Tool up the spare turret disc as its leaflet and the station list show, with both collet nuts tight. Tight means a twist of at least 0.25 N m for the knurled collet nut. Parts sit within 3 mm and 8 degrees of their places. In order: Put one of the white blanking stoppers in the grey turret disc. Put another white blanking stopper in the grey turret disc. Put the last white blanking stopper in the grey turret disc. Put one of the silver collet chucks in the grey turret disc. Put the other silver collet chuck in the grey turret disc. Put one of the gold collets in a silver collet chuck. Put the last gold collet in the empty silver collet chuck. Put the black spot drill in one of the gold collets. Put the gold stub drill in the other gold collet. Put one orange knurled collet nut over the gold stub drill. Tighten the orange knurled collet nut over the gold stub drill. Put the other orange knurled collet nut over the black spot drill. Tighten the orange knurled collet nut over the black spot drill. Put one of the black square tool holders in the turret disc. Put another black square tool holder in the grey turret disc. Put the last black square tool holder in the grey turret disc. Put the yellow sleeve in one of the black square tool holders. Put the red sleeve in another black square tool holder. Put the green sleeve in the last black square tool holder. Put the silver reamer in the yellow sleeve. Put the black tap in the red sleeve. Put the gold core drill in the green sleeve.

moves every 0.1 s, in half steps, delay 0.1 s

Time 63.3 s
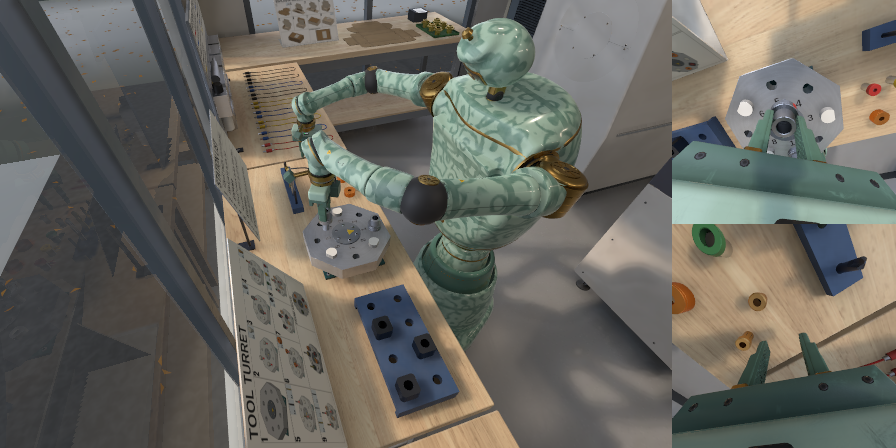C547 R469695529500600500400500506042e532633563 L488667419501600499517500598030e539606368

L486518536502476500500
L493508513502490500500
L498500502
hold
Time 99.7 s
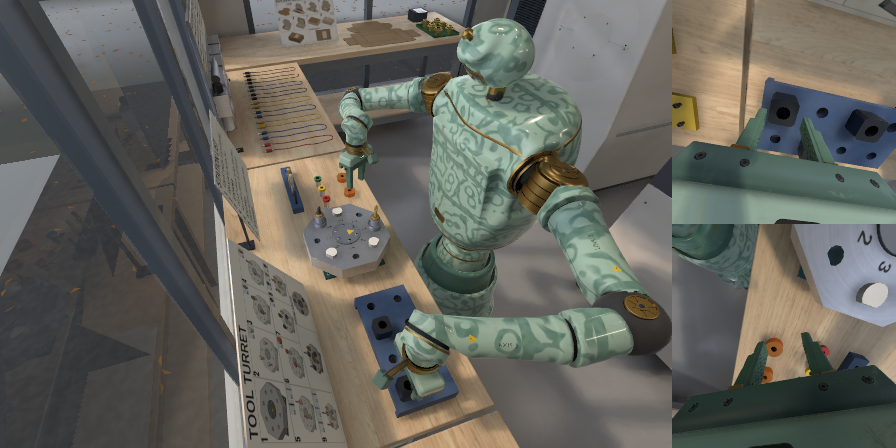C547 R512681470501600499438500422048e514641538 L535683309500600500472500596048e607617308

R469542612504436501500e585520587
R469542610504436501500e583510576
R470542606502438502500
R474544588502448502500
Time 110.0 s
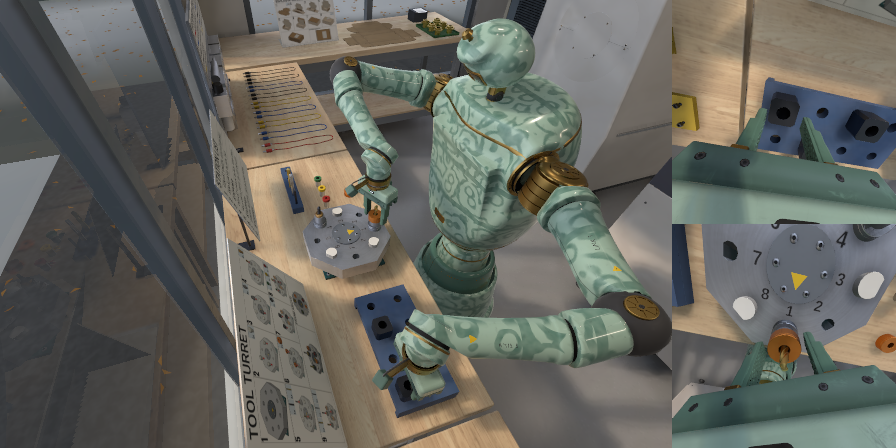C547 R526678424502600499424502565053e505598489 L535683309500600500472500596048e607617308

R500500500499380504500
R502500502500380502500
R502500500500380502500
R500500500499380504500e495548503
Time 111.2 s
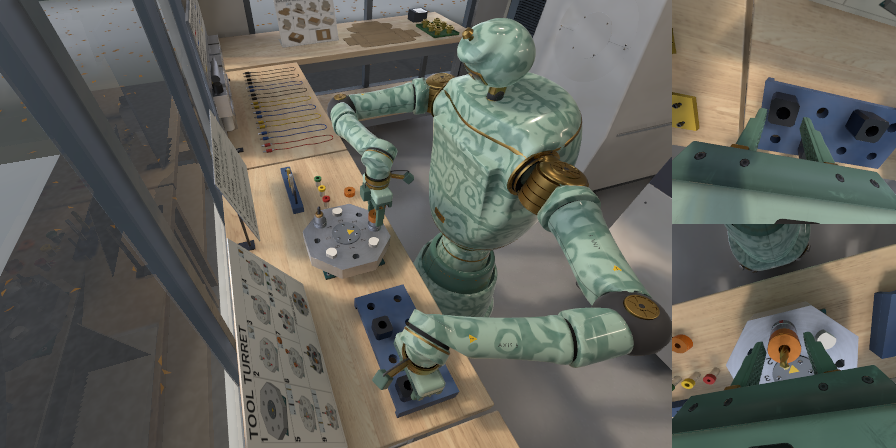C547 R526678424502600499539498408053e502627493 L535683309500600500472500596048e607616308

R500500500500380502500
R500500500498380502500
R502500500498380502500
R502500500499378504500e514546493
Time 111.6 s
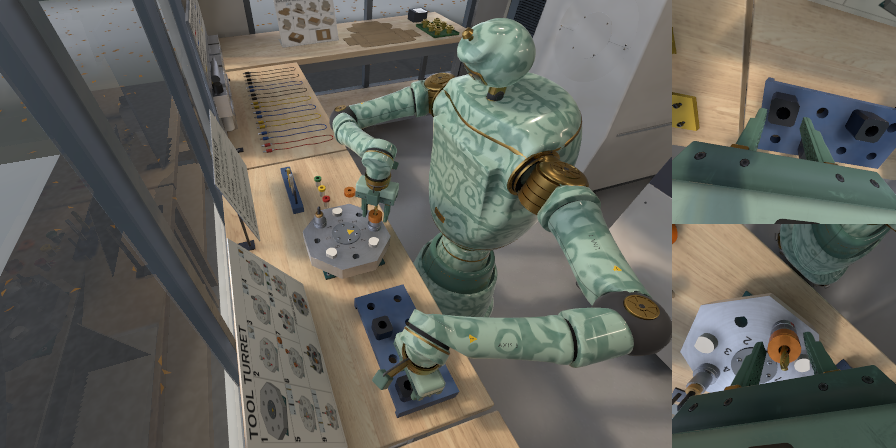C547 R526678424502600499596498473053e503636492 L535683309500600500472500596048e607616308

R502500500499378504500
R500500500500380502500
R500500502500408502500
R500500500500454502500
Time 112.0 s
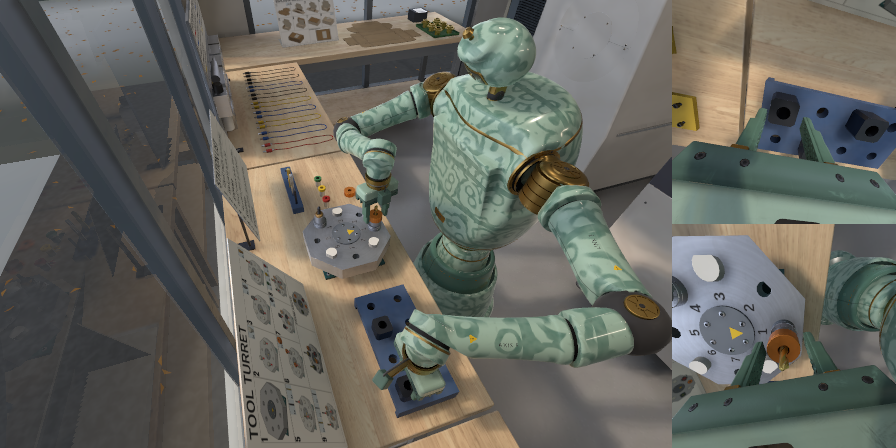C547 R526678424502600499581499559053e506645491 L535683309500600500472500596048e607616308

R502500500
hold
hold
R500500500500500500460
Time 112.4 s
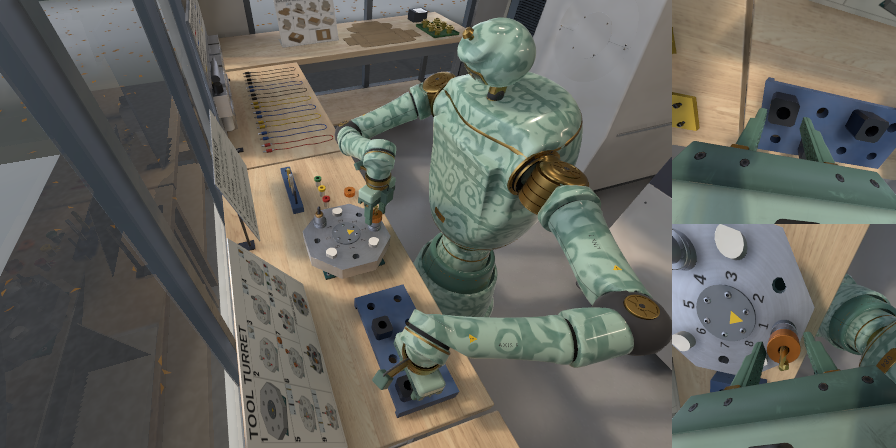C547 R526678424501600499567500574053e507647490 L535683309500600500472500596048e607616308

R500500500500500500460
R502498500500500500460
R502498500500500500490
R502498500500528498490e498498500
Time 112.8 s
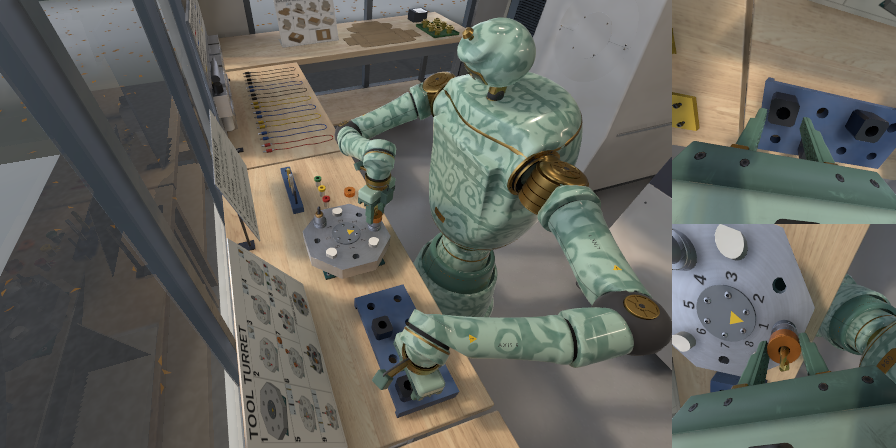C547 R526678424501600499567500574041e507647490 L535683309500600500472500596048e607616308

R502498500500576498490
R502498500500608498500
R502498500500618498500e486458507
R502498500503620497500
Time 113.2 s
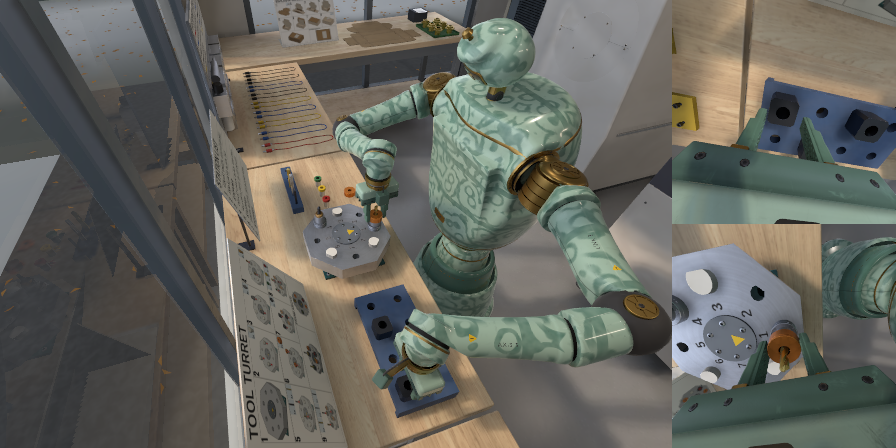C547 R526678424501600498597499525041e505643491 L535683309500600500472500596048e607616308

R502498500503622497500
R502498500501622496500e488456506
R502498500501620496500
R502498500501620496500
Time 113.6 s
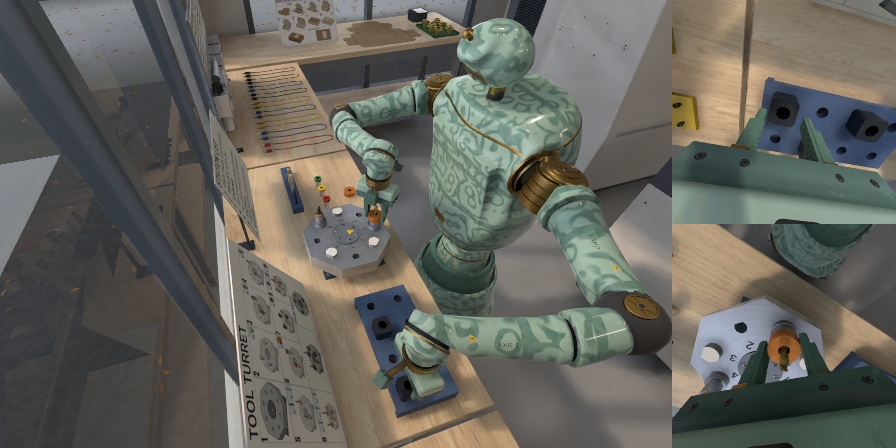C547 R526678424501600499580499440041e503633492 L535683309500600500472500596048e607617308

R502498500501620496500e495460503
R500498500498622498500
R500498500498622498500
R500498500500620498500
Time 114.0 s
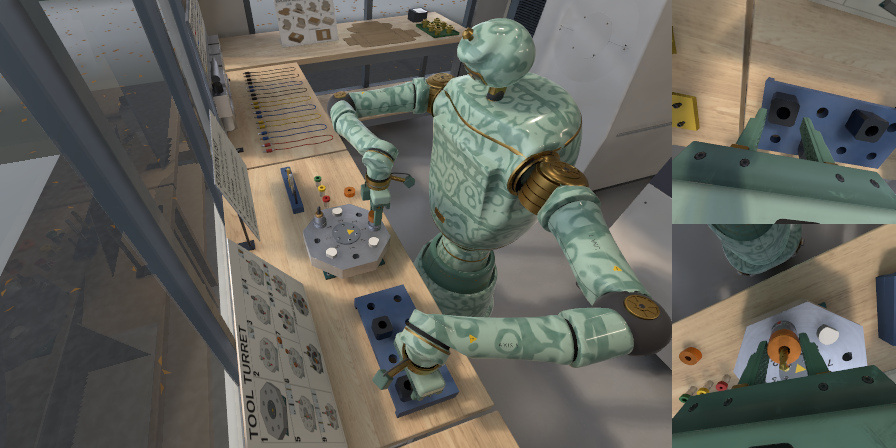C547 R526678424501600499503499400041e502624493 L535683309500600500472500596048e607616308

R500498500500620498500
R502498500500620498500e500462500
R502498500500620498500
R502498500501622496500
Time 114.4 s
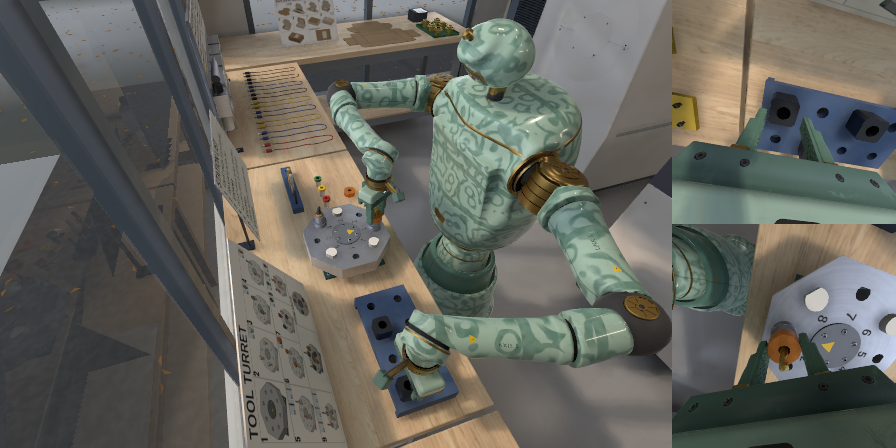C547 R526678423501600499424500435041e501615492 L535683309500600500472500596048e607617308

R502498500501622496500
R502498502501620496500
R502498502503620497500
R504498501503622497500
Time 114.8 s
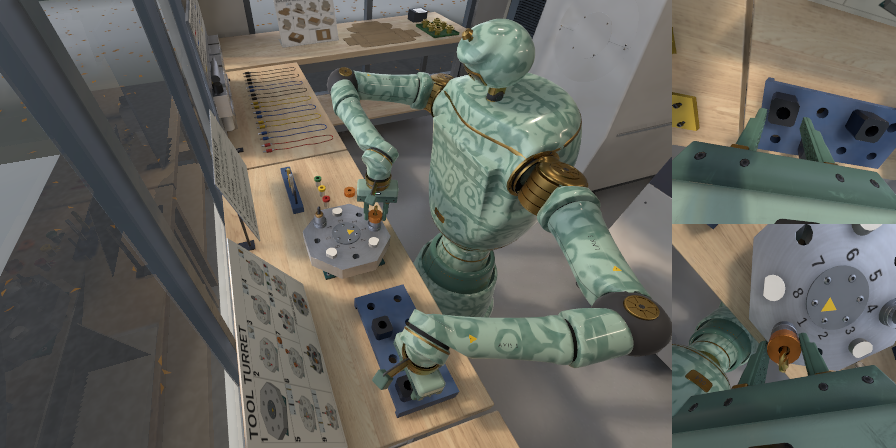C547 R526678423501600498402501518041e503605491 L535683309500600500472500596048e607617308

R504498501501620496500
R504498501501620496500e512462490
R504498501501620494500
R504498501499594496500
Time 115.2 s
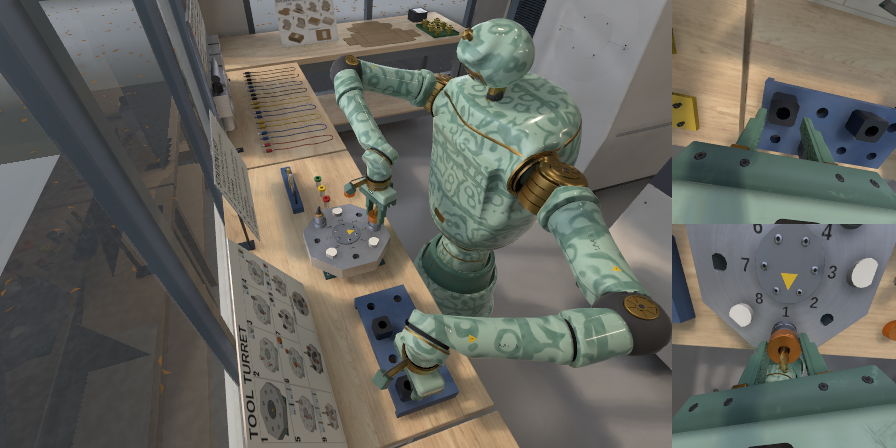C547 R526678424501600500453501588041e506595488 L535683309500600500472500596048e607617308

R504496501498548498500
hold
hold
hold
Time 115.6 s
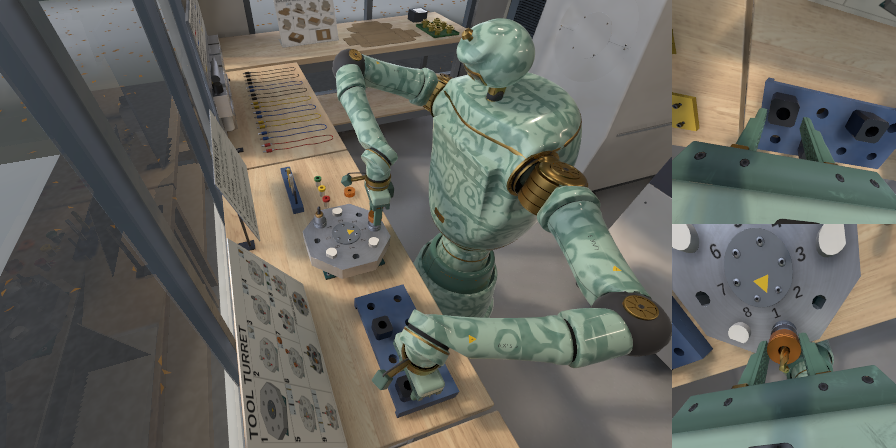C547 R526678424501600500484501599041e507591487 L535683309500600500472500596048e607617308

R504496499498498500512
hold
hold
hold
R500500502500472500500
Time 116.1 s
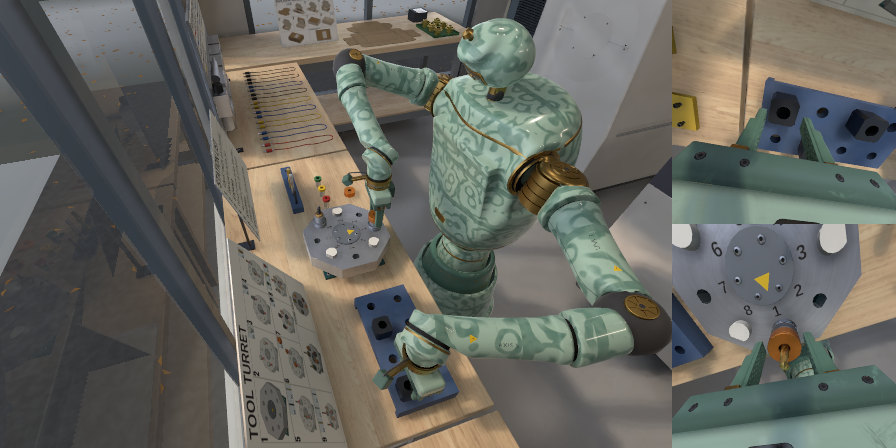C547 R526678423501600499484501599053e507591487 L535683309500600500472500596048e607617308

R498500500500426502500
R498500500498392502500
R500500500498380502500
R502500500500378502500
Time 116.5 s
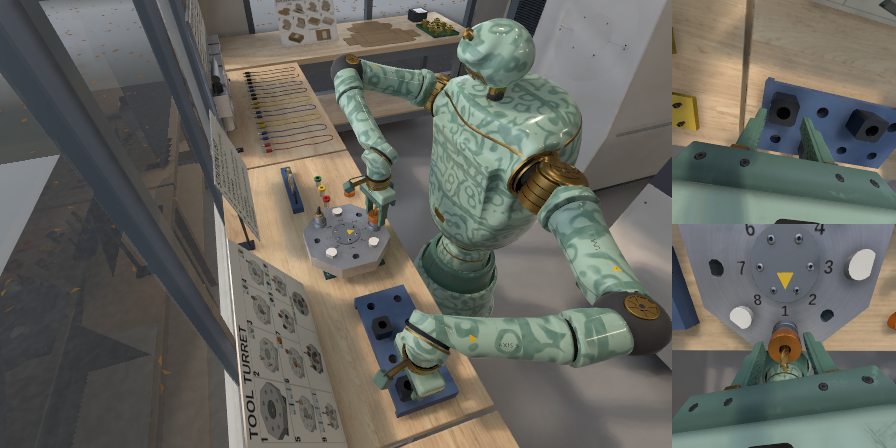C547 R526678423502600499441502581053e505596489 L535683309500600500472500596048e607617308

R502500498499380504500
R502500498499380504500
R502500500500378502500
R502498502500380502500e492550508
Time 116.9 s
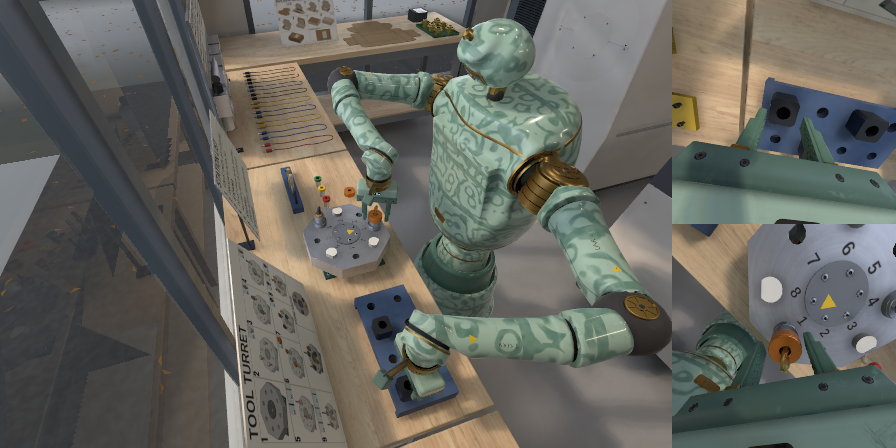C547 R526678423501600499400501504053e503606491 L535683309500600500472500596048e607617308

R502498502500380502500
R502500500499380504500
R502500500497380503500
R502500502498380502500
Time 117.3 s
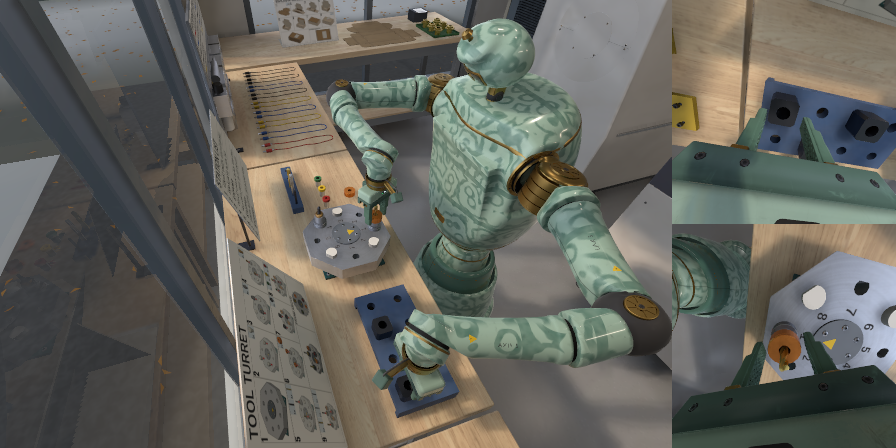C547 R527678423501600499434500424053e501615492 L535683309500600500472500596048e607617308

R500500502500380502500
R500500502499378504500e504546501
R502500502499378504500
R502500502500380502500
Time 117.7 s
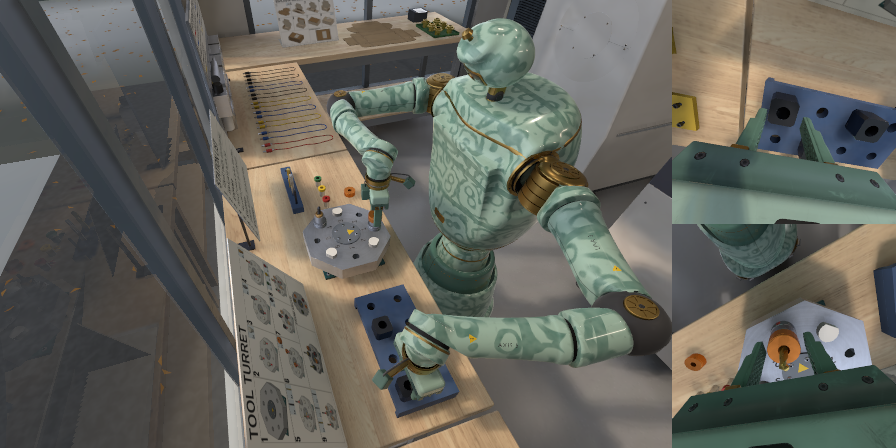C547 R526678424502600499518498402053e502625493 L535683309500600500472500596048e607616308

R500500502500380502500
R498500500500380502500e507546497
R500500500498380502500
R502500502498380502500
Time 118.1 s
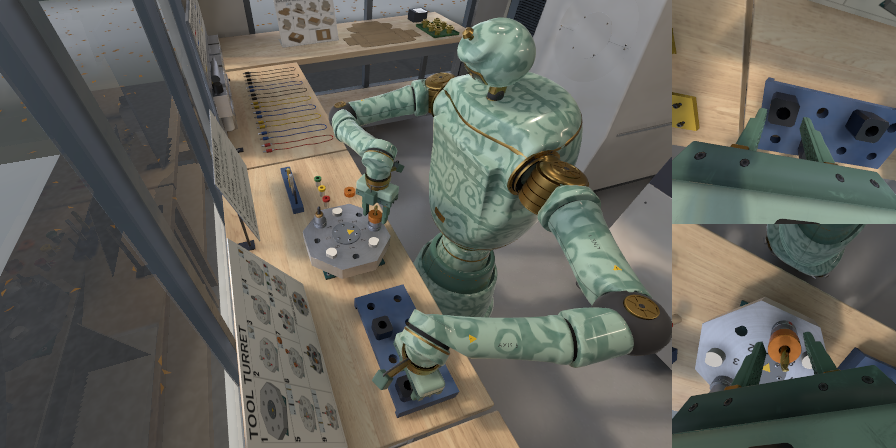C547 R526678424502600499588498453053e503634492 L535683309500600500472500596048e607616308

R500500502499378504500e514546493
R500500500499380504500
R500500498500380502500
R500500500500406502500
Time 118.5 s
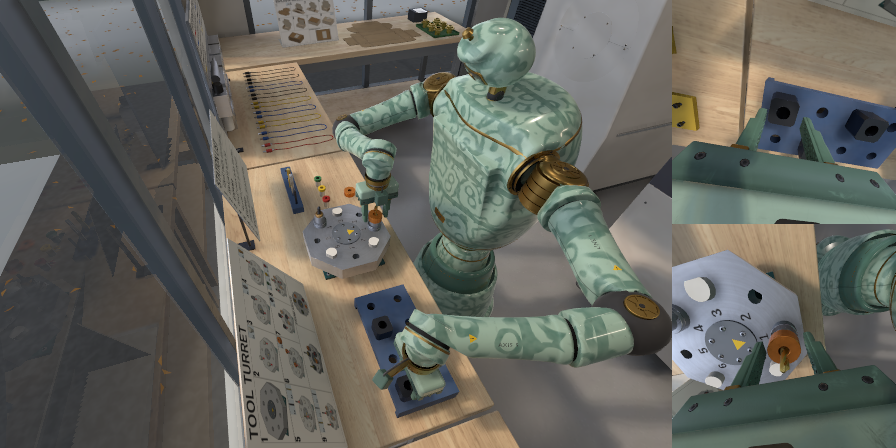C547 R526678424502600499592499539053e506643491 L535683309500600500472500596048e607616308

R500500502500454502500
R502500500500488500500
hold
hold
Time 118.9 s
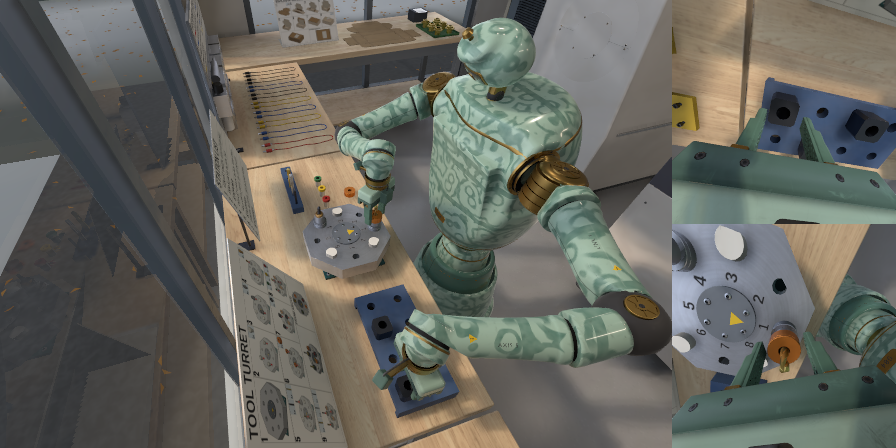C547 R526678424502600499567500574053e507647490 L535683309500600500472500596048e607616308

R500498502500502500460
R500498502500500500460
R502500500500500500460
R502500500500500500490
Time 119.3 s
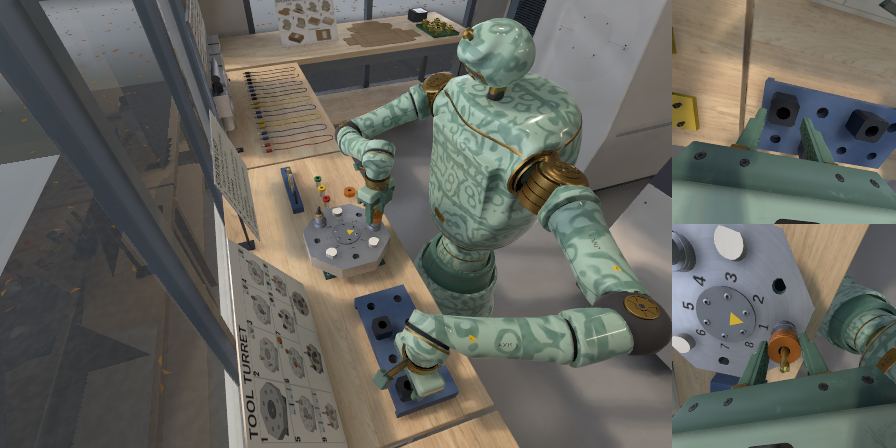C547 R526678424502600499567499574041e507647490 L535683309500600500472500596048e607616308

R502500500500528500490e498498500
R502500498500574500490
R502500498500608498500
R502500498500620498500e486458507
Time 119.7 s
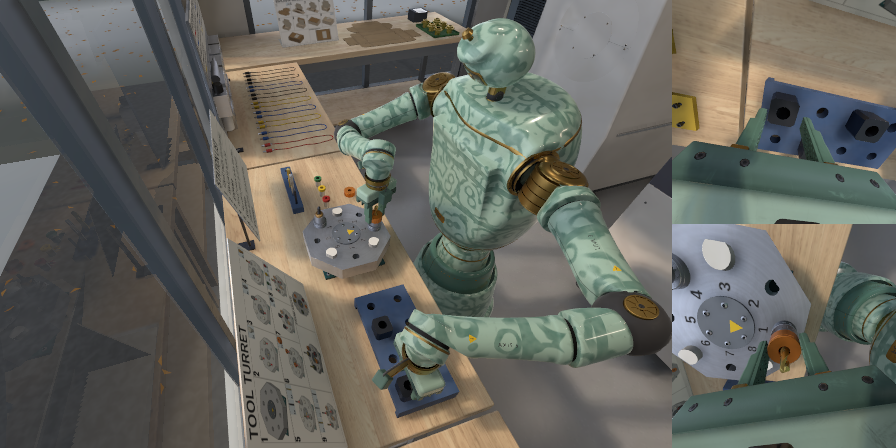C547 R526678424502600499583499555042e506645491 L535683309500600500472500596048e607617308

R502500498500620498500
R502500498501620496500
R500500498501622496500e491458504
R500500498501622496500
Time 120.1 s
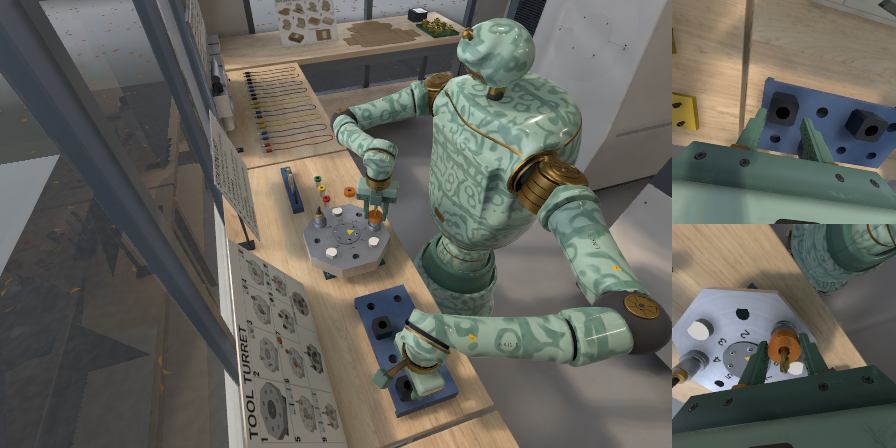C547 R526678424501600498596499470042e503636492 L535683309500600500472500596048e607617308

R500498498501622496500
R500498498501622496500
R500498498501620496500e495462503
R500498500498620498500
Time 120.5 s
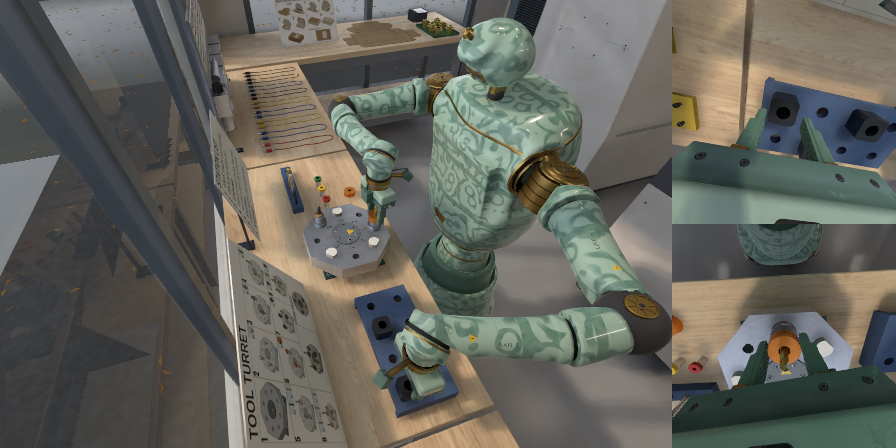C547 R527678424501600499536499407042e502625492 L535683309500600500472500596048e607616308

R500498500498620498500
R500498500500620498500
R500498500500622498500
R500498500500622498500e503460497
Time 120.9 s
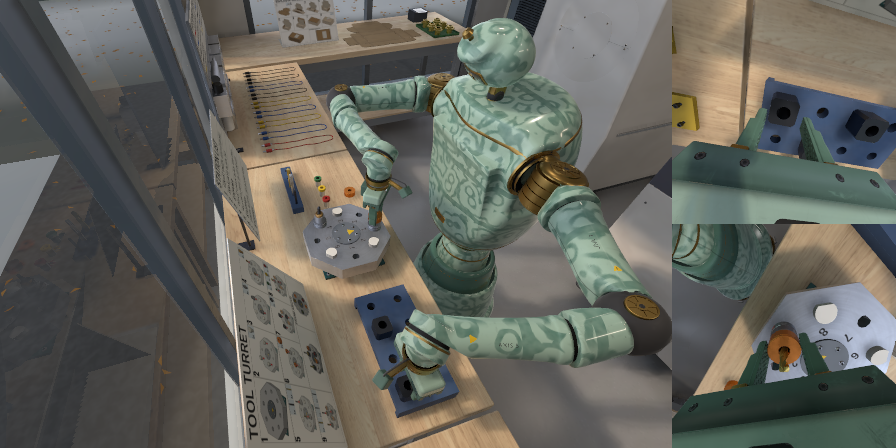C547 R526678423501600499450500413042e501617492 L535683309500600500472500596048e607616308

R500498502503620497500
R502498502503620497500
R502498502503620497500
R502498502501620496500
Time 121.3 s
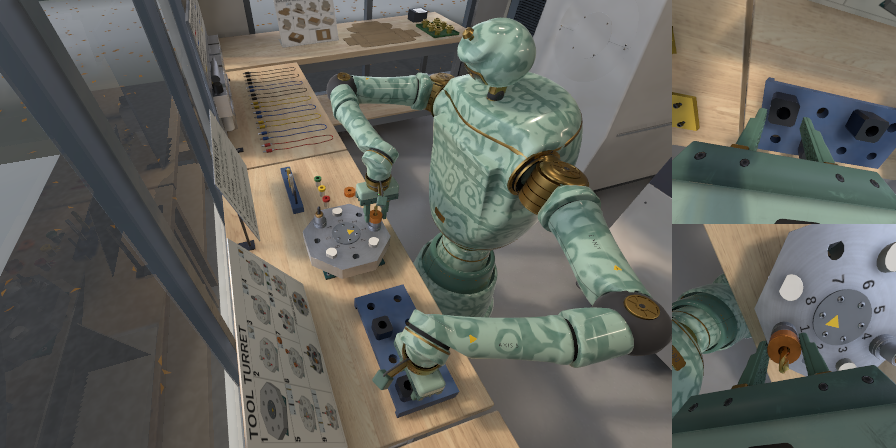C547 R526678423501600499401501485042e502608491 L535683309500600500472500596048e607616308

R503498503501622496500
R503498503501622496500
R504498501501620496500
R506498501501620496500e513462489
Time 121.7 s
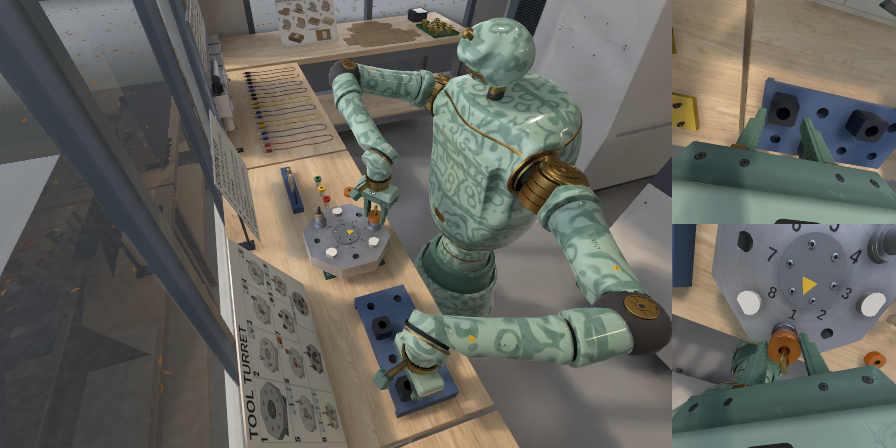C547 R526678423500600499427501568042e505598489 L535683309500600500472500596048e607616308

R506498501499594496500
R506498501499546496500
hold
hold
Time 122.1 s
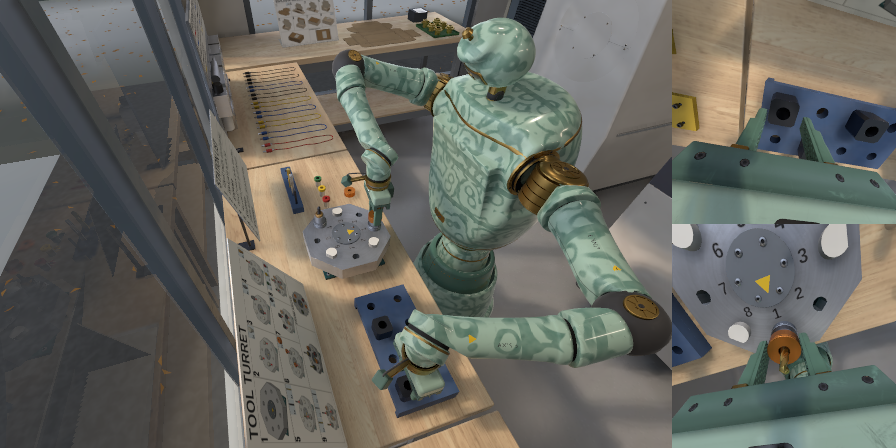C547 R526678424501600499483501599042e507591487 L535683309500600500472500596048e607616308

R506498499498500500511
hold
hold
hold
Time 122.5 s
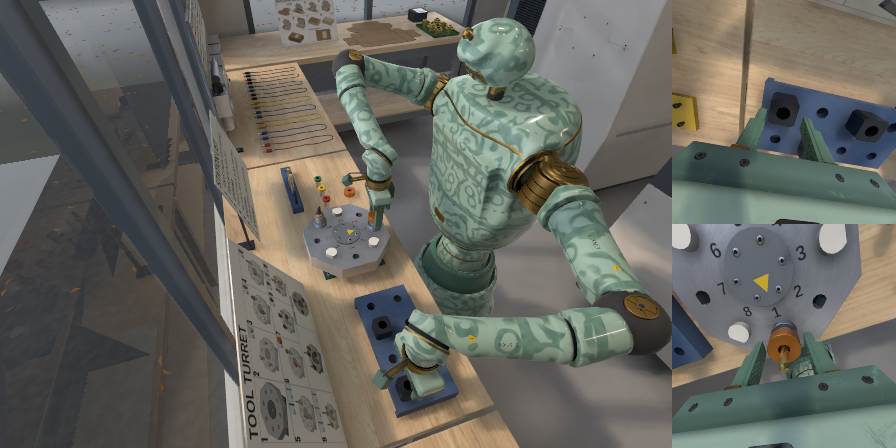C547 R526678424501600499484501599053e507591487 L535683309500600500472500596048e607616308

R500500500500490498500
R498498500500450500500
R498498500500404502500
R498500500500384502500
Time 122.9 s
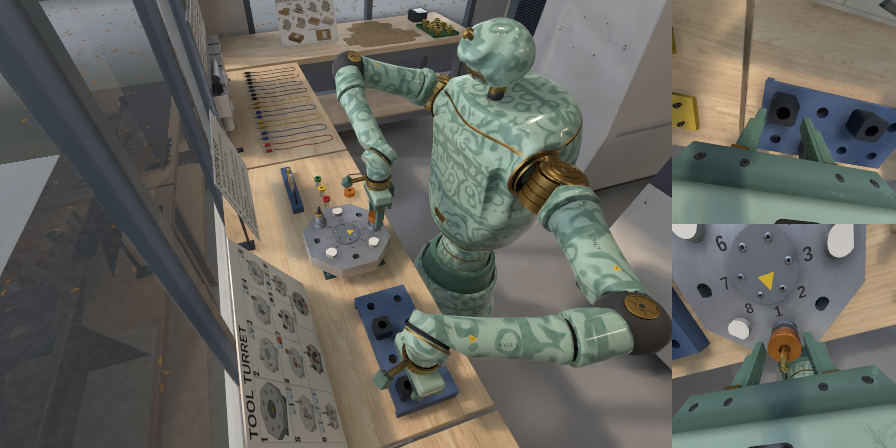C547 R526678423502600499469502595053e506593488 L535683309500600500472500596048e607616308

R500500498500380502500
R502500498497380503500
R502500500497378503500
R502500500500378502500
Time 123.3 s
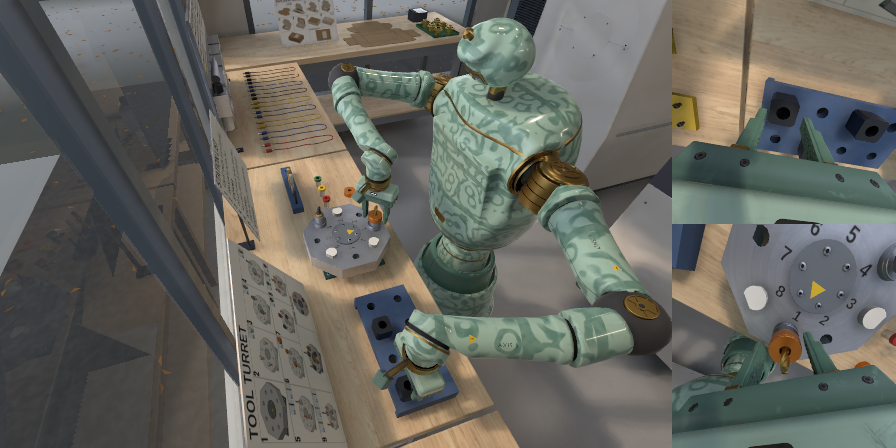C547 R526678423502600499407502537053e503603490 L535683309500600500472500596048e607616308

R502500500500380502500
R504500501500380502500
R503500503499380504500e495548505
R502500502499380504500
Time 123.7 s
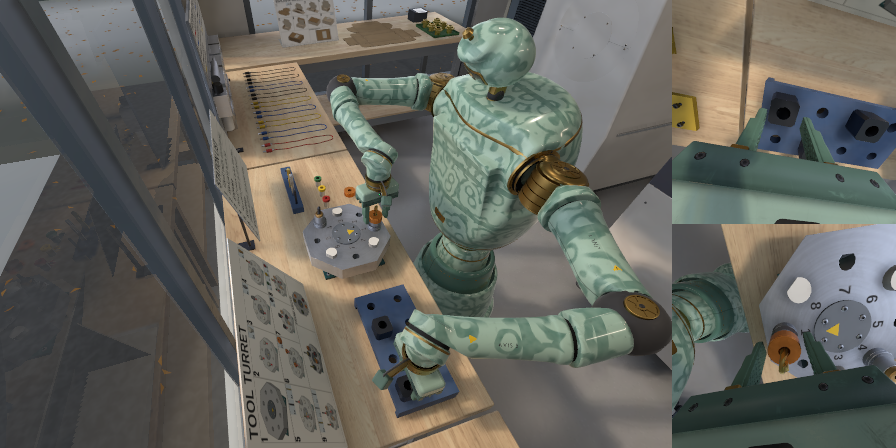C547 R527678423502600499413501450053e502612491 L535683309500600500472500596048e607616308

R500500502500380502500
R502498502498380502500
R502500502498378502500
R502500502499380504500e503548503
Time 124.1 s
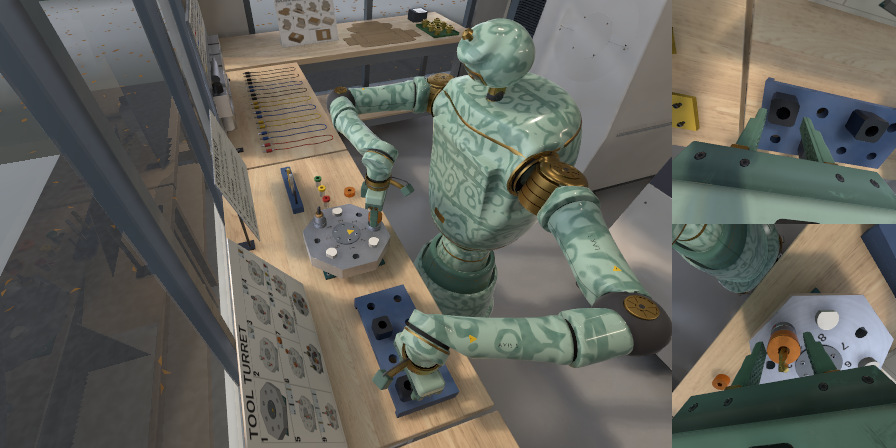C547 R527678423502600499484499401053e501621493 L535683309500600500472500596048e607617308

R500500502499380504500
R500500502500380502500
R500500502500380502500
R500500502498380502500e509546498
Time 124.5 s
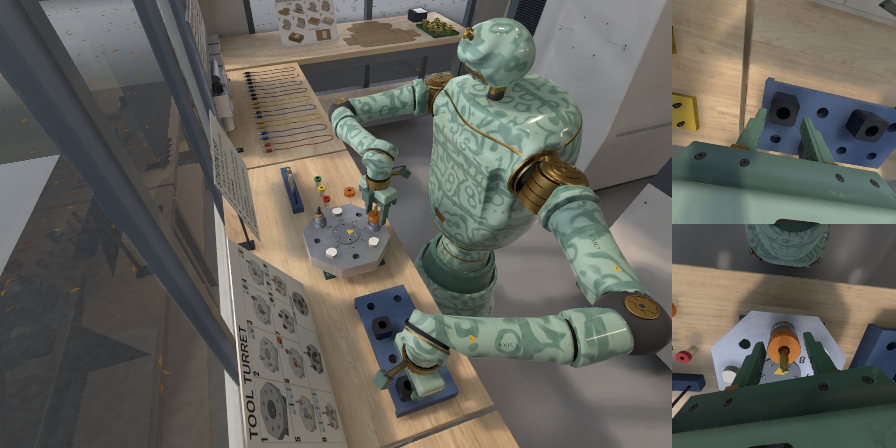C547 R527678424502600499567498426053e502631493 L535683309500600500472500596048e607616308

R500500502498380502500
R500500502499380504500
R500500500499380504500e514544491
R500500500500378502500
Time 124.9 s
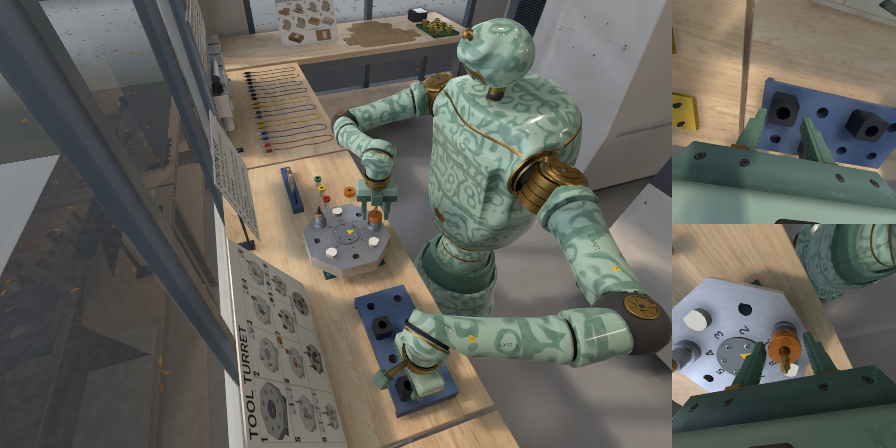C547 R526678424502600499600498506053e504639492 L535683309500600500472500596048e607617308

R498500500500386502500
R498500500500430502500
R500500500500476500500
R502500500500496500500
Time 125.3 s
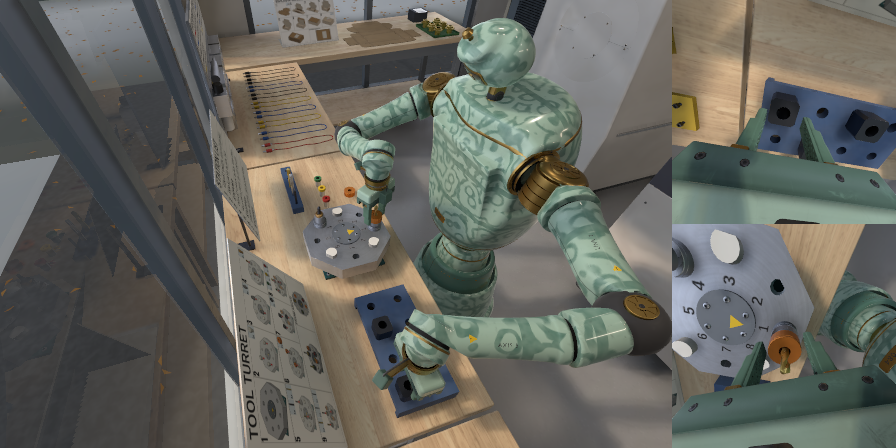C547 R526678424502600499569500573053e507647491 L535683309500600500472500596048e607616308

R502498500
R502498500500500500460
R502498500500500500460
R502500500500502500460
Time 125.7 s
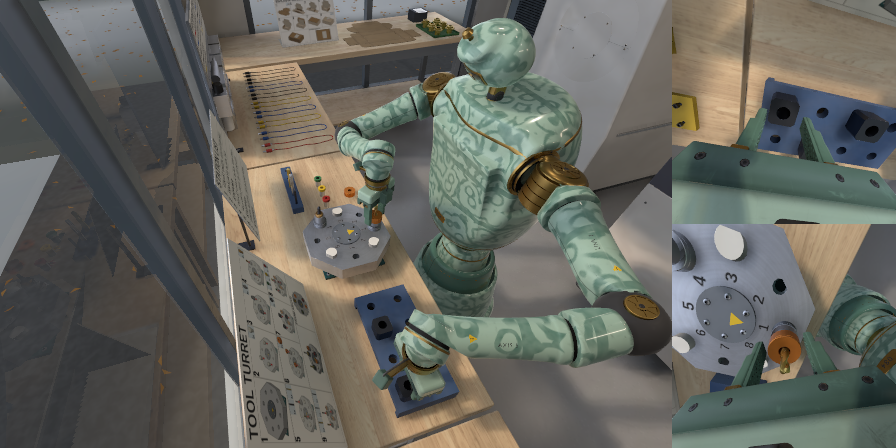C547 R526678424502600499567500574046e507647491 L535683309500600500472500596048e607616308

R502500500500502500490
R502500500500508500490
R502500500500550500490e496490501
R502500498500594498500
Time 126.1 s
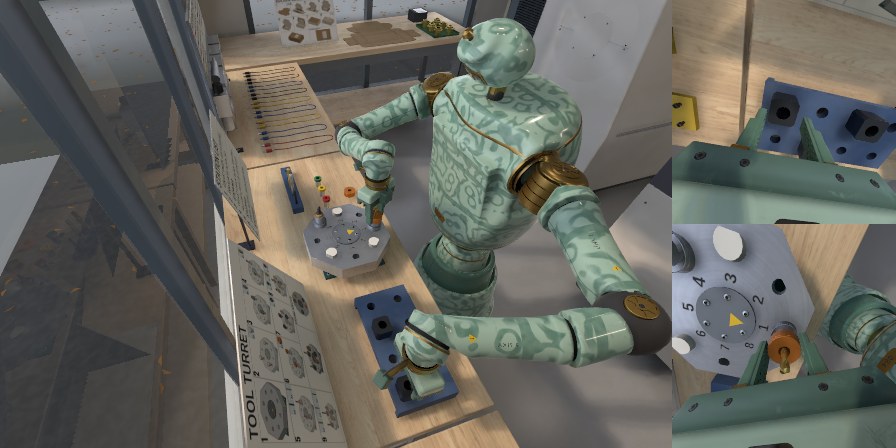C547 R526678424502600499569500572041e507647491 L535683309500600500472500596048e607616308

R502500498500616498500
R502500498500620498500e487458505
R502500498501622496500
R500500498501620496500
